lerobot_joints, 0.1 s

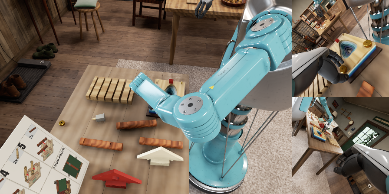R joints -34 64 39 103 123 -70 -73, 340 -413 203, 17 30 -94, 47 81 34, 12, tips 16 33 125, 21 60 126, 4 60 125. L joints 55 66 -78 106 101 -48 -61, 374 251 72, -1 1 -100, -10 100 1, 38, tips 15 -20 124, 24 -74 125, 6 -73 125. Torso joints 360. Base. Camera 161 828 748, 27 -64 -72, -92 -40 1
{"right_j1.pos": -33.5, "right_j2.pos": 63.6, "right_j3.pos": 38.6, "right_j4.pos": 103.1, "right_j5.pos": 123.0, "right_j6.pos": -69.5, "right_j7.pos": -73.3, "right_grip.pos": 12, "right_thumb_x.pos": 15.5, "right_thumb_y.pos": 33.4, "right_thumb_z.pos": 124.7, "right_index_x.pos": 21.1, "right_index_y.pos": 60.4, "right_index_z.pos": 125.9, "right_middle_x.pos": 3.8, "right_middle_y.pos": 60.0, "right_middle_z.pos": 125.5, "left_j1.pos": 55.3, "left_j2.pos": 66.4, "left_j3.pos": -78.2, "left_j4.pos": 105.5, "left_j5.pos": 101.3, "left_j6.pos": -47.8, "left_j7.pos": -61.0, "left_grip.pos": 39, "left_thumb_x.pos": 15.1, "left_thumb_y.pos": -20.3, "left_thumb_z.pos": 124.4, "left_index_x.pos": 24.1, "left_index_y.pos": -73.6, "left_index_z.pos": 125.5, "left_middle_x.pos": 6.2, "left_middle_y.pos": -72.8, "left_middle_z.pos": 125.3, "t1.pos": 359.8, "forward.pos": 0.0, "left.pos": 0.0, "turn_left.pos": 0.0}

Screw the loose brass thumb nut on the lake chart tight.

{"right_j1.pos": -33.5, "right_j2.pos": 63.6, "right_j3.pos": 38.6, "right_j4.pos": 103.2, "right_j5.pos": 123.0, "right_j6.pos": -69.5, "right_j7.pos": -73.2, "right_grip.pos": 12, "right_thumb_x.pos": 15.7, "right_thumb_y.pos": 33.9, "right_thumb_z.pos": 124.2, "right_index_x.pos": 21.1, "right_index_y.pos": 60.8, "right_index_z.pos": 125.8, "right_middle_x.pos": 4.1, "right_middle_y.pos": 60.0, "right_middle_z.pos": 125.7, "left_j1.pos": 52.7, "left_j2.pos": 71.2, "left_j3.pos": -79.6, "left_j4.pos": 113.8, "left_j5.pos": 83.8, "left_j6.pos": -34.8, "left_j7.pos": -30.8, "left_grip.pos": 39, "left_thumb_x.pos": 15.1, "left_thumb_y.pos": -20.1, "left_thumb_z.pos": 124.4, "left_index_x.pos": 24.1, "left_index_y.pos": -73.4, "left_index_z.pos": 125.5, "left_middle_x.pos": 6.2, "left_middle_y.pos": -73.0, "left_middle_z.pos": 125.3, "t1.pos": 359.7, "forward.pos": -0.1, "left.pos": 0.0, "turn_left.pos": 0.0}
